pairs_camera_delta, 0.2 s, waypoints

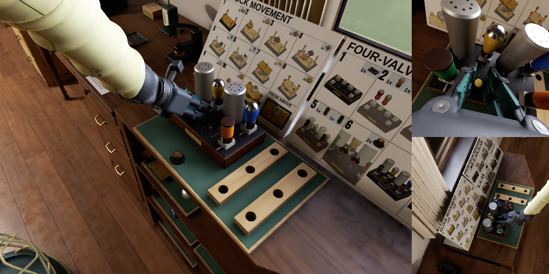R -24 -79 760, 53 14 84, 67 53 -51, 24. Camera 596, -1 -68 -73

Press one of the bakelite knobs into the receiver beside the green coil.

position x=+0 y=+0 z=-1 rotation rx=+0.0 ry=-0.1 rz=+0.1 grip=-24
